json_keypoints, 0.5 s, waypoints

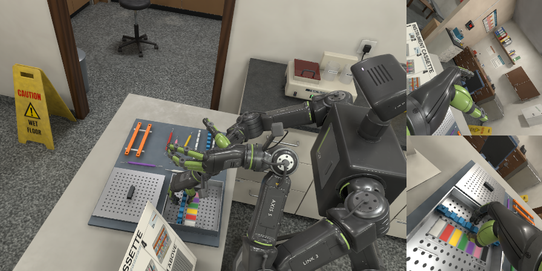R 528 84 911, -11 0 -99, 99 2 -11, 26, tips 15 26 124, 24 67 125, 6 67 125, -10 41 63, -21 39 58. L 510 185 1333, 83 -56 3, -56 -82 10, 96, tips 15 12 123, 21 -106 124, 4 -106 125, -13 -107 122, -28 -104 102. Base. Camera 445 712 1839, 5 -72 -69, -98 -15 9
{"right": {"points": [541.1, 84.1, 1030.7, 505.3, 83.7, 913.8, 551.0, 84.7, 908.9], "thumb": [15.0, 26.3, 124.4], "index": [23.7, 67.3, 125.2], "middle": [6.3, 67.2, 125.4], "ring": [-9.8, 40.6, 63.0], "little": [-21.3, 39.4, 58.1]}, "left": {"points": [410.4, 251.6, 1329.3, 477.6, 136.9, 1338.8, 542.3, 232.5, 1327.3], "thumb": [15.0, 12.0, 123.1], "index": [21.1, -105.6, 124.2], "middle": [4.0, -106.2, 125.3], "ring": [-12.6, -106.9, 121.5], "little": [-28.2, -104.4, 102.2]}, "base": [0.0, 0.0, 0.000]}

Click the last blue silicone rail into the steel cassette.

{"right": {"points": [540.9, 85.4, 1054.6, 505.1, 85.0, 937.8, 551.1, 86.1, 932.8], "thumb": [14.9, 26.1, 124.4], "index": [23.9, 67.1, 125.2], "middle": [6.2, 67.3, 125.6], "ring": [-9.8, 40.5, 66.3], "little": [-20.9, 39.6, 58.4]}, "left": {"points": [410.3, 251.7, 1329.3, 477.5, 137.0, 1338.8, 542.2, 232.6, 1327.4]}, "base": [0.0, -0.2, 0.000]}
